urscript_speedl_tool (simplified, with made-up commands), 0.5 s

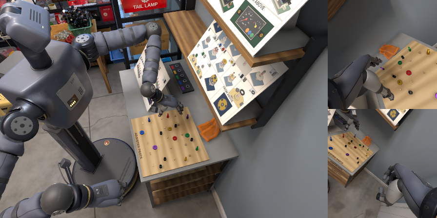R -178 730 164, 0 100 0, 93 0 37, 11, tips 17 28 107, 17 66 108, 6 43 74, -10 40 66, -21 39 60. L 30 901 618, 2 100 -1, -99 2 -14, 96, tips 15 12 123, 21 -106 124, 4 -106 125, -13 -107 122, -28 -104 102. Base. Camera 1082, -1 81 58, 100 1 0

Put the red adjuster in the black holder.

right: speedl(in_tool([0.000, 0.000, 0.000, 0.00, 0.00, 0.00]), a=5)
right: rq_move(224)
right: set_thumb([0.000, 0.000, 0.000])
right: set_index([0.000, 0.000, 0.000])
right: set_middle([0.000, 0.000, 0.000])
right: set_ring([0.000, 0.000, 0.000])
right: set_little([0.000, 0.000, 0.000])
left: speedl(in_tool([-0.068, -0.009, 0.043, -0.03, -0.03, -0.21]), a=5)
left: rq_move(0)
left: set_thumb([0.000, 0.000, 0.000])
left: set_index([0.000, 0.000, 0.000])
left: set_middle([0.000, 0.000, 0.000])
left: set_ring([0.000, 0.000, 0.000])
left: set_little([0.000, 0.000, 0.000])
set_base([0.000, 0.000, 0.000])
